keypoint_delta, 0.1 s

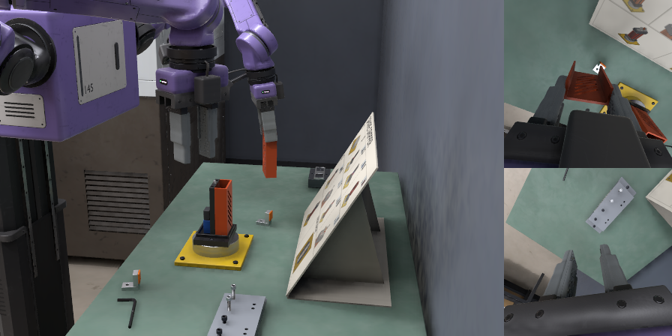R -83 261 875, 0 100 0, 76 0 65, 34. L 39 378 1419, 14 99 1, 13 0 -99, 57. Base. Camera 593, 0 31 95, 100 0 0

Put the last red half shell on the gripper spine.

R500500500500500500500500500 L446495462490500504508501486 B500500500
